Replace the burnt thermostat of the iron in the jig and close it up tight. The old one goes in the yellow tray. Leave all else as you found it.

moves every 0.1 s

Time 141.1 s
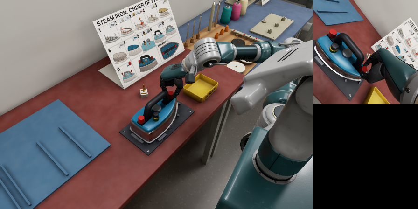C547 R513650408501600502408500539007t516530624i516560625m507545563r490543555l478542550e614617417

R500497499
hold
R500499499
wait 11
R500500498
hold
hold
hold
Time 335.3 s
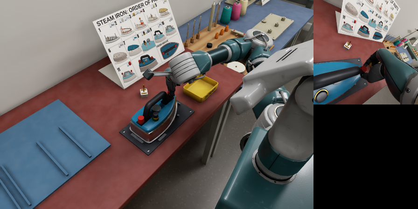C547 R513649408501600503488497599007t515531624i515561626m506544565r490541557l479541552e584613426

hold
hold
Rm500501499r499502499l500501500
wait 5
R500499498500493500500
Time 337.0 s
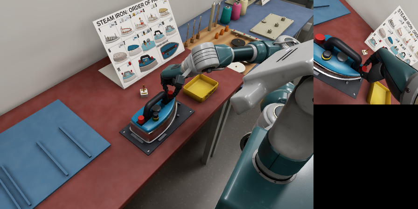C547 R513649408501600504418498557007t515531624i515562626m507545563r489543556l478542551e609616420

R500500499500474500500
R500499499499485500500
hold
Rt500506499i501492498
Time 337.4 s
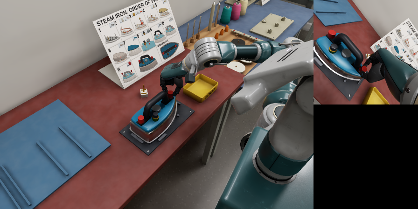C547 R513649408500600503408499540007t515531624i515561626m507545563r489543556l478542551e614616417

Rt500504499i501494499m500500502r500499502l501499501
R500499499500500500500m500499503r500499503l501499502
Ri501494498m500499504r500499503l501499502
Rl500499502
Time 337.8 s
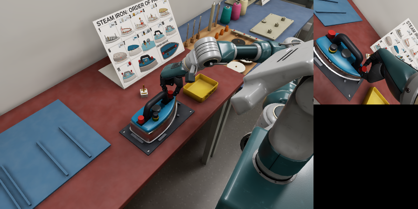C547 R513649408500600503408499540007t515530625i516561626m507544566r490542559l479541553e614616417

R500499498
hold
R501498498
hold
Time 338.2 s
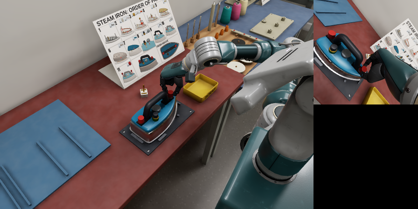C547 R513649408500600503408499540007t514530625i516561626m507544567r490542559l478540554e614616417

Rt501505499m500500501r500499501l501500501
R500498499
hold
R500498499
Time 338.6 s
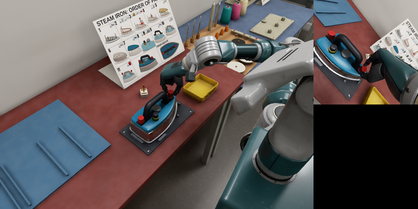C547 R513648408500600503408499540007t515530625i516561625m507544568r490541560l479540555e614616417

hold
hold
R500499498
hold
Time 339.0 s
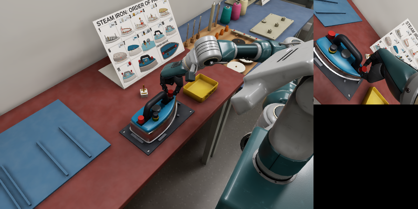C547 R513648408500600503408499540007t515530625i516561625m507544568r490541560l479540555e614616418

hold
R500499499
hold
Rt502506499i500495499
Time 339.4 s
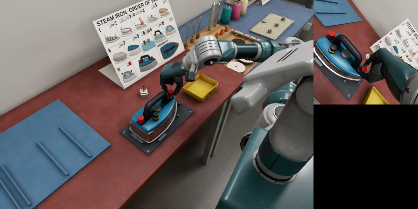C547 R513648408500600503408499540007t515530625i516561625m507544568r490541560l479540555e614616418

Rm500500501
R500496498t503512496i502488496
R500490498t502520493i503480492m500500499r500501499l500500499
R500482499500501500500t502524491i504476490m500500497r500501498l500501498
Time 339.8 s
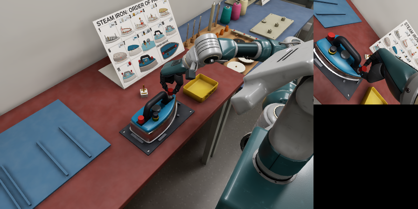C547 R513645408500600503408499540006t516531624i516560625m507544567r490541560l479540554e613616418

R500474499499502500500r500501497
R498469494499503500500m500500497l500501498
R494467489499504500500t507522492i494478490m500501498r500501498l500501498
R488476480500504500500t512521492i493477488m500501498r500501498
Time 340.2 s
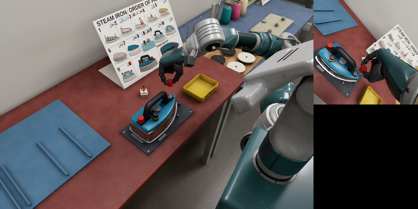C547 R511633405500600501411499545002t508535623i522559626m507544564r490543557l478542552e607614420

R482489471500505500500t515519493i495477489m500501499
R479497466500505500500t516526490i502475488
R479499464499505500500t510533485i506472486e458487507
R480499465499505500500t503538481i507468483
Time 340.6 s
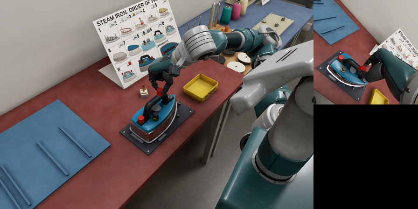C547 R502631391500600501414500551005t524532624i516559625m507545563r490543556l478542551e589609425

R480500465500505500500t499540479i508464479
R479501465500505500500t499541477i509461476
R478500466500505500500t497534483i507467482m500501499r500501499l500500499
R479501466500505500500t495527489i505474488m500501498r500501498
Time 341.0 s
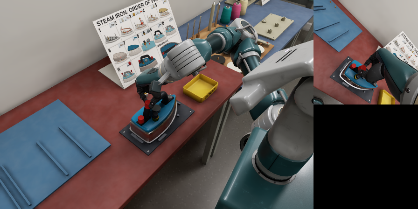C547 R493631377500600501418500558004t524533624i516559625m507545562r490543556l478542551e568603424

R481504465499504500500t493521492i504478491r500501499e456485489
R486510465499504501500m500499500e464481487
R491517466500504501500t497523491i505475489e469482486
R496524468500503500500t500522492i504477490e473485486
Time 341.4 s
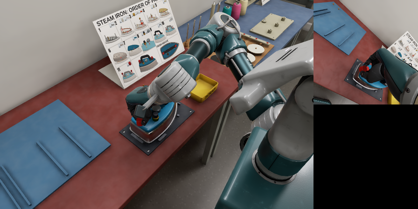C547 R487637362500600500422500563005t516532624i516560626m507545562r490544555l478542550e550596419

R499528471500503500500t502523491i504476489r500500501
R501530474500503500500t503528488i504471486e471501488
R502533475500502500500t506525490i499475488e472497486
R502535479500502500500t509522493i498477490e476499487
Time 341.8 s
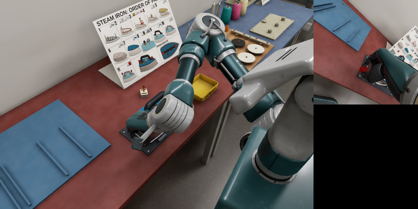C547 R488651352500600500425500566005t511532624i516559625m507545562r490544556l478542550e537593412

R502537485t511523492i502477490
R501535492i503479491
R501530497i502478490
R501523499t503524491i503478491
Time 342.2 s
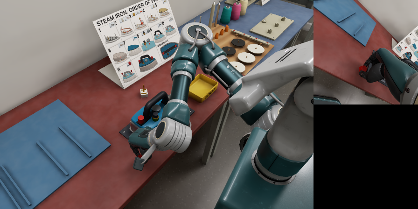C547 R488665349500600500425500566006t519532624i516560625m507545562r490544556l478542550e530599410

R501517499
R501510499
Rt500523492
hold
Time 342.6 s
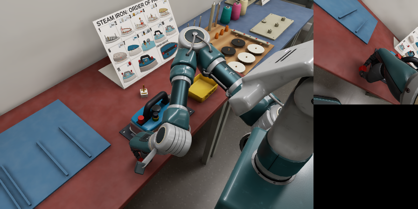C547 R488669349500600500425500566006t518532624i516560625m507545562r490544556l478542550e529603410

hold
hold
hold
R499499500
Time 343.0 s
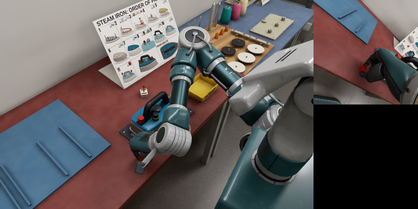C547 R488669349500600500425500566006t518532624i516560625m507545562r490544556l478542550e529603410

Rt500523491
R499500499
hold
hold
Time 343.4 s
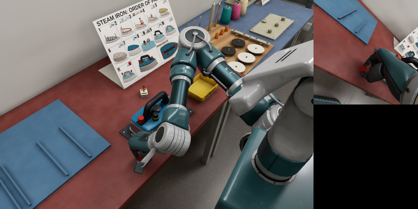C547 R488669349500600500425500566005t516532624i516560625m507545562r490544556l478542550e529603410

hold
R501500499
R501501499
R501502499
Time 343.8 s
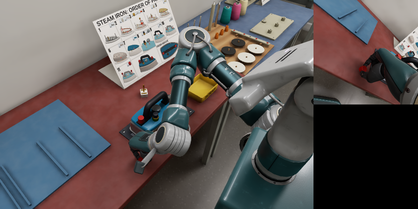C547 R488669349500600500425500566005t516532624i516560625m507545562r490544556l478542550e529603410

R501502499
R501502499
R501502499
R500503499
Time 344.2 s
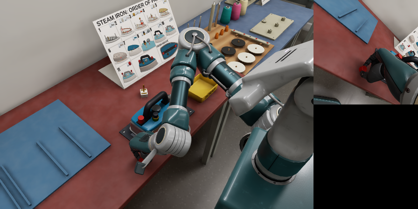C547 R488670350500600500425500566005t516532624i516560625m507545562r490544556l478542550e529603410

hold
R500502498
R501502498
R501502498
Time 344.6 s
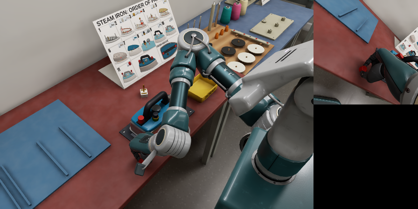C547 R488672349500600500425500566005t516532624i516560625m507545562r490544556l478542550e529604410

R500502499
R500502499
R500500499t501524491i504476489m500500501
Rt501527489i505472487
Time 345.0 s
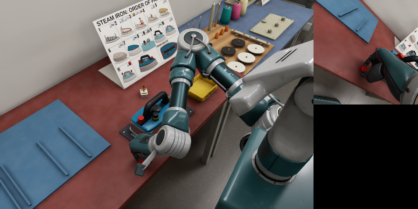C547 R488672349500600500425500566005t515532624i518560626m507545562r490544556l478542550e528604410

Rt502527489
Rt505527489
hold
hold
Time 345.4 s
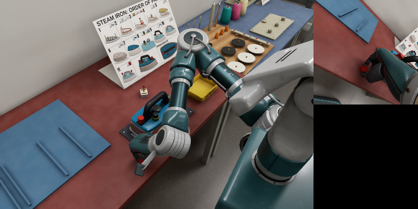C547 R488672349500600500425500566005t513532624i517560625m507545563r490544556l478542550e528604410

Rt506525491i504475489
Rt502512497i501488496
Rt499500500i501500500
Rt499499500i501501500
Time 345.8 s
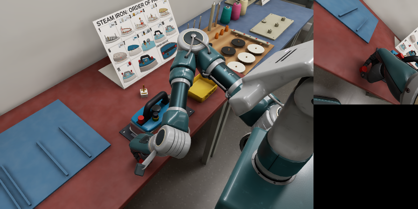C547 R488672349500600500425500566008t513530624i516561626m507545563r490544556l478542550e528604410

Rt500499499i501502500
Rt500499500i500502500
Rt500497500i500503500
Rt501492500i499509500m500499505r500498503l501498502
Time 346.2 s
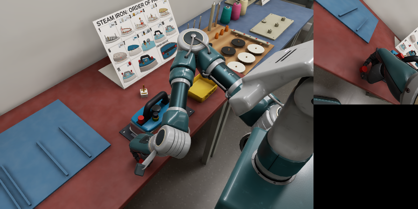C547 R488672349500600500425500566012t512528624i516564626m507545563r490544556l478542550e528604410

Rt502490500i499512500m500498507r500496504l501498505
Rm500499507r500499504l501497505
Rm499500506r500499503l500499505
hold
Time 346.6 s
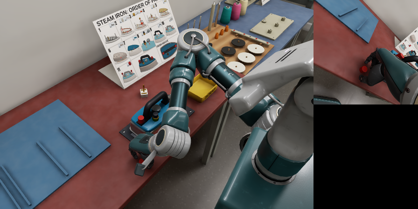C547 R488672349500600500425500566025t514519624i515575626m506543572r490541561l479539557e528604410

Rt501499500m500500503r500500502l500501503
Rr500500502l501500502
Rr500500502
Rr500500502l500500501
Rr500500502
Rr500500502
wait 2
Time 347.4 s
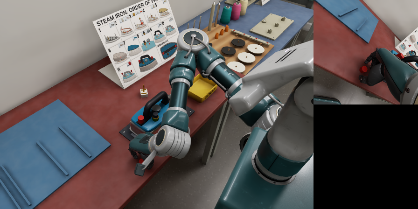C547 R488672349500600500425500566026t515518624i516575626m507543574r490541566l479539559e528604410

R501496499500501500500
R501490499
R500482499500502500500
R499475499500504500500
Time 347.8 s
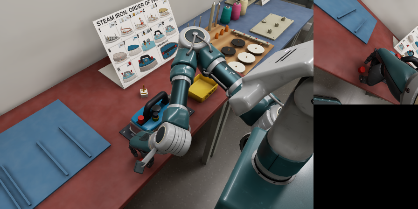C547 R488668349500600500426500568026t515518624i516575626m507543574r490541566l479539559e529602410

R498473500500509500500e501475493
R497476500500515500500e498464486
R496481500500518500500e497460482
R497486501500518499500e497463480
